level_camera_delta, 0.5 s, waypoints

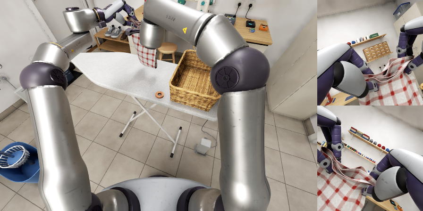R -20 254 661, 1 70 71, 14 -71 69, 0, tips 18 42 138, 23 60 139, 6 57 140, -12 53 134. L -112 252 696, 65 66 37, -39 71 -59, 0, tips 18 -39 138, 23 -57 139, 5 -55 138, -12 -54 134. Camera 1436, 0 79 61, 100 0 0

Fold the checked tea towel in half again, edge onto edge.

R500500500500500500499t504545475i498472487m500482490r500500500 L500500500501500500501t505456477i498528486m500513492r501501499
